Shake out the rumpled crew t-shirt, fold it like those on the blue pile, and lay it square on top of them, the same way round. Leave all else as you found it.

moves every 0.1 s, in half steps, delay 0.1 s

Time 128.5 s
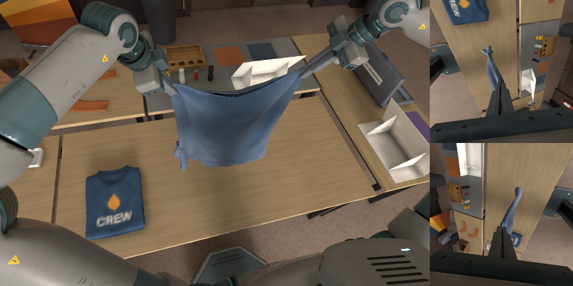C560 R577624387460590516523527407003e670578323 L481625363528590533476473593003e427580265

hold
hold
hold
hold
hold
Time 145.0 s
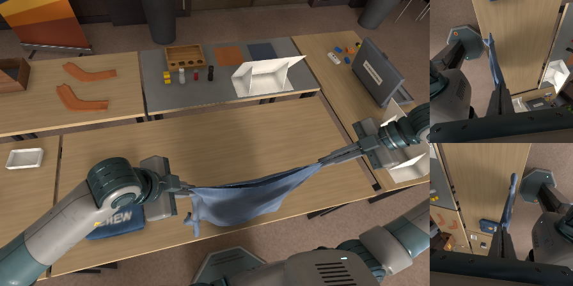C560 R593653324448586500523514404003e701634306 L497653300546586524476486596003e409634235

hold
hold
hold
hold
hold
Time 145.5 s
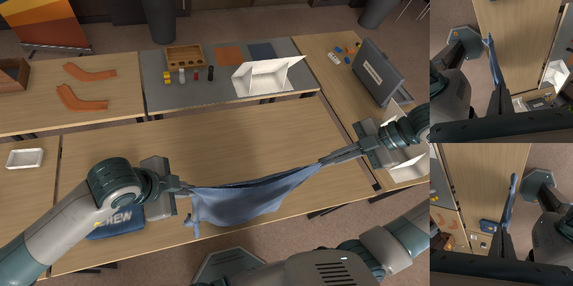C560 R593653324448586500523514404003e701634306 L497653300546586524476486596003e409634235

hold
hold
hold
hold
hold
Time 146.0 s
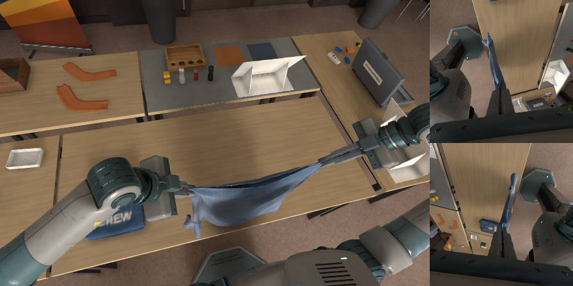C560 R593653324448586500523514404003e701634306 L497653300546586524476486596003e409634235

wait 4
R502514496 L501512497
R502530499500498500500 L502528499
R501554502 L499552503
R500568507497498499500 L495568508
R496576519 L492576521
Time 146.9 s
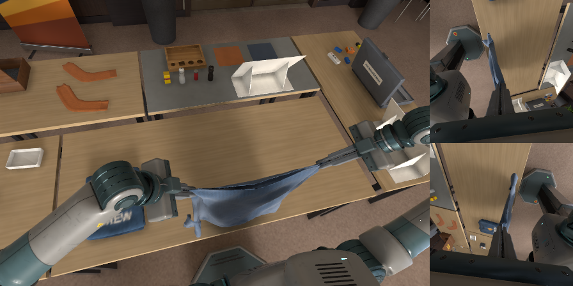C560 R593658325448586500524514404003e702636307 L497659301546586524476486596003e408636235

R491574534498500497500e498520520 L489574535499500503500e491524515
R489570545501500494500 L487572546499500506500e496514524
R488566552500500493500 L485570550497498507500e499510529
R491566556503500493500 L482568554497498507500e500510533
R490566559501502494500 L479566556497498507500e499510536
